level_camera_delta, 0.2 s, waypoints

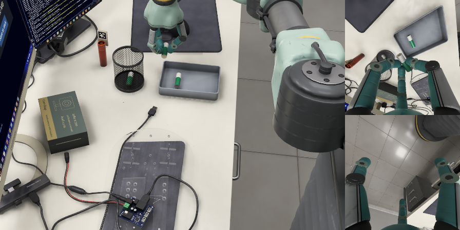R 687 670 873, 0 100 0, -99 0 12, 142, tips 0 -82 147, 71 41 147, -71 41 147. L -5 841 997, 0 100 0, 100 0 -10, 9, tips 0 17 146, 7 -7 143, -8 -7 143. Camera 1708, 2 74 67, 100 -2 0

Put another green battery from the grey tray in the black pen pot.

R499500500500500500500 L415505501500501500491t500491496i498504498m502504498
